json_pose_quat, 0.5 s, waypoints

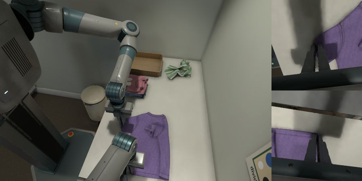R 557 -123 14, 5 0 -100, -100 1 -5, 5. L 460 103 14, 5 0 -100, 100 -1 5, 8. Base. Camera 624 -321 772, -13 66 -74, 98 19 -1
{"right": {"position": [0.557, -0.123, 0.014], "rotation": [0.018, -0.704, 0.710, -0.021], "gripper": 0.005}, "left": {"position": [0.460, 0.103, 0.014], "rotation": [0.018, 0.710, 0.703, 0.020], "gripper": 0.008}, "base": [0.000, 0.000, 0.000]}

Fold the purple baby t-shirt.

{"right": {"position": [0.561, -0.123, 0.012], "rotation": [0.019, -0.703, 0.710, -0.016], "gripper": 0.000}, "left": {"position": [0.466, 0.103, 0.012], "rotation": [0.017, 0.710, 0.704, 0.019], "gripper": 0.000}}
